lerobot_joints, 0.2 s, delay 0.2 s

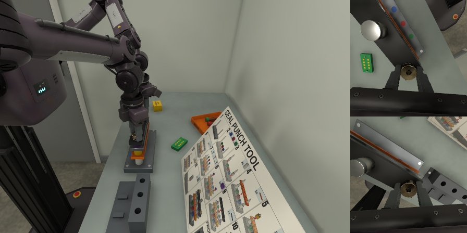R joints 121 27 -115 109 -71 22 134, 442 -89 1014, 0 0 -100, 60 -80 0, 31. L joints 132 21 -129 112 -56 28 -134, 443 96 1014, 0 0 -100, -78 63 0, 31. Torso joints 738. Base. Camera 551 -583 1401, 4 85 -53, 100 -3 3
{"right_j1.pos": 120.6, "right_j2.pos": 26.5, "right_j3.pos": -115.1, "right_j4.pos": 109.5, "right_j5.pos": -70.8, "right_j6.pos": 21.8, "right_j7.pos": 133.9, "right_grip.pos": 28, "left_j1.pos": 132.2, "left_j2.pos": 21.3, "left_j3.pos": -129.2, "left_j4.pos": 111.9, "left_j5.pos": -56.2, "left_j6.pos": 28.1, "left_j7.pos": -133.5, "left_grip.pos": 28, "t1.pos": 738.1, "forward.pos": 0.0, "left.pos": 0.0, "turn_left.pos": 0.0}

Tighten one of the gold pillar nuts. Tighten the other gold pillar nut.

{"right_j1.pos": 118.0, "right_j2.pos": 27.3, "right_j3.pos": -112.1, "right_j4.pos": 108.9, "right_j5.pos": -73.8, "right_j6.pos": 20.3, "right_j7.pos": 163.6, "right_grip.pos": 42, "left_j1.pos": 135.1, "left_j2.pos": 19.4, "left_j3.pos": -132.6, "left_j4.pos": 112.6, "left_j5.pos": -51.7, "left_j6.pos": 29.5, "left_j7.pos": -162.4, "left_grip.pos": 42, "t1.pos": 738.0, "forward.pos": -0.2, "left.pos": 0.1, "turn_left.pos": 0.0}
